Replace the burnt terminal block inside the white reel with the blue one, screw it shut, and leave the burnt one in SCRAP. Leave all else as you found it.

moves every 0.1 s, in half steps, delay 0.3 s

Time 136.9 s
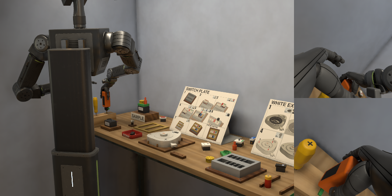C512 R427625875501600500437500577058t513508605i518587605m503570605r490570602l477570592e480561796 L410593846581525553553507416074t512504604i520418606m505418605r492466555l482467550e326590762

Rt500504500m500495500r500495500l500495500
Ri500498501m500498500r500506500l500505500
Rt501518497i500490503m500496499l500507500
Rt502530491i499483503m500493497
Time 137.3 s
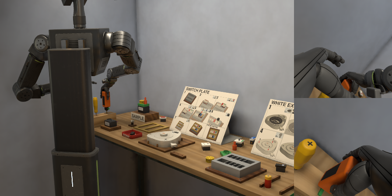C512 R427625875501600500437500577052t513512605i518587605m503565606r490564602l477567592e480561796 L410593846581525553553507416074t512504604i520418606m505418605r492466555l482467550e326590762

Rt502532490i499483503m500490497
Rt501529490i500487501m501483495r500495499l500499500
R501498497t501529490i500492500m501482495r500495499l500497500
R501498497501500502500t502530489i500495500
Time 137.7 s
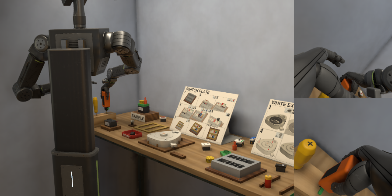C512 R427625875501600500437500577045t514516604i518581607m503566606r490569602l477571592e480561796 L410593846581525553553507416074t512504604i520418606m505418605r492466555l482467550e326590762

Rt501531489i500500499m501482495r500497500
hold
hold
hold
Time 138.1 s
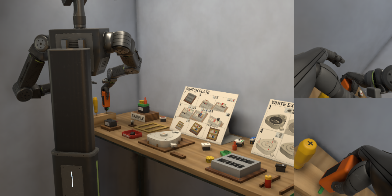C512 R427625875501600500437501577037t514518604i517569608m503566606r490566602l477569592e480561796 L410593846581525553553507416074t512504604i520418606m505418605r492466555l482467550e326590762

R501484497
R501470497
R499446498
R499430498
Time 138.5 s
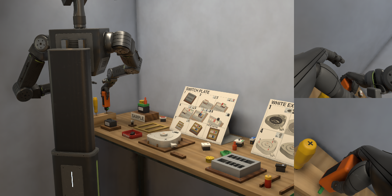C512 R427625874500600500437500577037t514518604i517570607m503566606r490567602l477569592e480561796 L410593846581525553553507416074t512504604i520418606m505418605r492466555l482467550e326590762

R501416497t499529489i500498501m500480494r500498500e528462511
R501416497e526460512
R501426497e521462511
R501440497
